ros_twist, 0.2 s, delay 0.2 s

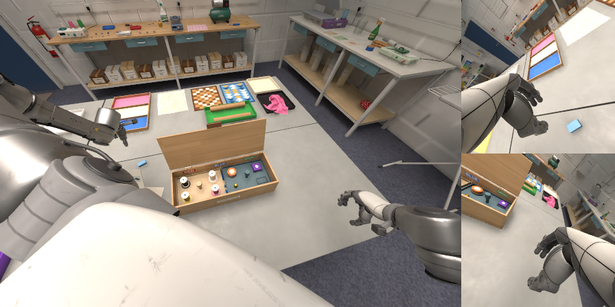R 476 -249 250, -7 -3 -100, 87 48 -7, 51, tips 13 17 134, 25 85 135, 6 85 135, -11 43 71. L 317 801 216, -15 4 -99, -37 -93 2, 42, tips 14 -22 134, 25 -80 136, 7 -80 135, -11 -43 71. Base. Head 30 53. Camera 119 38 826, 52 30 -80, 50 -87 0

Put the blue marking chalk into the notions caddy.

right_twist: {linear: {x: 0.000, y: 0.000, z: 0.000}, angular: {x: 0.00, y: 0.00, z: 0.00}}
right_gripper: {position: 0.051}
right_thumb: {thumb_x: 0.000, thumb_y: 0.000, thumb_z: 0.000}
right_index: {index_x: 0.000, index_y: 0.000, index_z: 0.000}
right_middle: {middle_x: 0.000, middle_y: 0.000, middle_z: 0.000}
right_ring: {ring_x: 0.000, ring_y: 0.000, ring_z: 0.000}
left_twist: {linear: {x: -0.026, y: 0.009, z: -0.155}, angular: {x: -0.05, y: -0.02, z: 0.09}}
left_gripper: {position: 0.042}
left_thumb: {thumb_x: 0.000, thumb_y: 0.000, thumb_z: 0.000}
left_index: {index_x: 0.000, index_y: 0.000, index_z: 0.000}
left_middle: {middle_x: 0.000, middle_y: 0.000, middle_z: 0.000}
left_ring: {ring_x: 0.000, ring_y: 0.000, ring_z: 0.000}
cmd_vel: {linear: {x: 0.000, y: 0.000}, angular: {z: 0.00}}
head: {pan: 0.00, tilt: 0.00}
